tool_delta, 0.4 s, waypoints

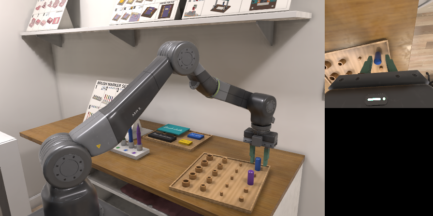R 347 482 920, 0 100 0, 78 0 -62, 38. Base. Camera 529, -1 27 96, 100 4 0

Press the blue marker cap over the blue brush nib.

R500498501500500500500 B500500500
